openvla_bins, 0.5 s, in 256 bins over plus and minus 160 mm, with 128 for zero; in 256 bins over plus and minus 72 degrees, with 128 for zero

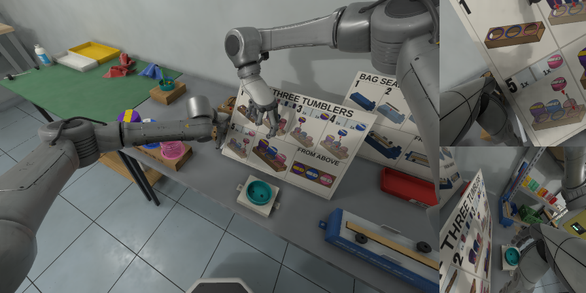R 128 -75 599, 0 67 75, 51 64 -57, 93, tips 10 -3 134, 26 106 136, 7 106 136, -10 44 71. L 28 -39 798, 13 71 69, -48 65 -58, 74, tips 9 10 133, 17 -112 134, 6 -47 80, -11 -43 72. Base. Camera 606, 0 -66 -75

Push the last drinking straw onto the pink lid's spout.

128 128 128 128 128 128 228 128 128 128 128 128 128 128 128 128 128 128 128 130 134 136 128 128 128 181 128 128 128 128 128 128 128 128 128 128 128 128 128 128 128
